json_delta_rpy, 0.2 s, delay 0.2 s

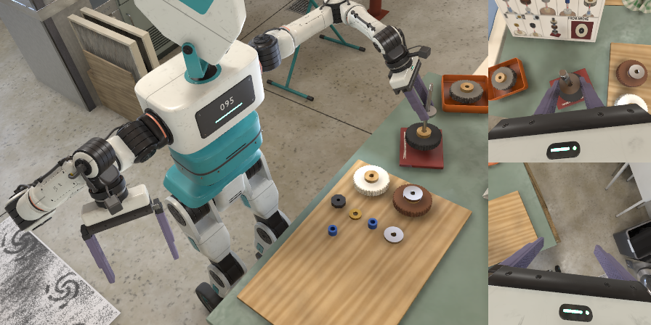R 367 -442 340, 31 -14 -94, -42 -91 0, 128. L 471 474 172, 47 17 -87, 35 -94 0, 50. Camera 982 -548 1166, -57 39 -72, 68 72 -15

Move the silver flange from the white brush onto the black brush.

{"right": {"position": {"x": 0.0, "y": 0.1, "z": 0.0}}, "left": {"position": {"x": -1.1, "y": 0.3, "z": -13.5}, "grip": 0.34}}
